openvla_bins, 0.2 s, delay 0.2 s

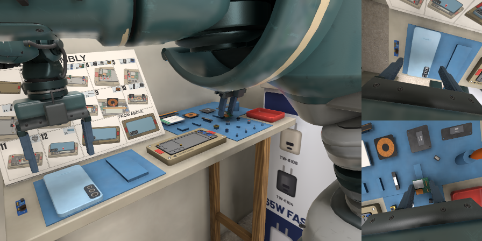R 163 -32 841, -11 85 52, 80 -24 56, 38. L -231 71 460, 6 95 31, 79 -23 56, 92. Base. Camera 271, -6 -95 -31

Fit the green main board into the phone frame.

125 125 122 128 128 128 75 128 128 128 128 128 128 212 128 128 128
